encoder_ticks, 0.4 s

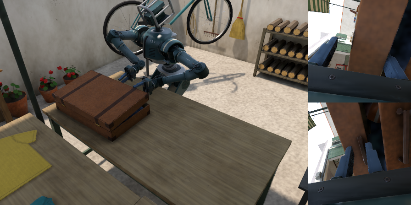R joints 107 -12 -120 111 -156 92 39, 443 124 138, 94 23 -24, -24 -5 -97, 24. L joints 74 89 -109 140 -39 -63 24, 446 338 150, 100 9 -2, -2 0 -100, 80. Torso joints 274. Base. Camera 1111 1566 1013, -45 -69 -56, -83 56 -2
3262,1913,686,3315,278,3099,2490,24,2888,3060,803,3636,1606,1329,2322,80,274,0,0,2048

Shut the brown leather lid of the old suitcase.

3250,1913,679,3254,275,3043,2470,19,2889,3062,804,3637,1608,1331,2318,80,274,0,0,2048
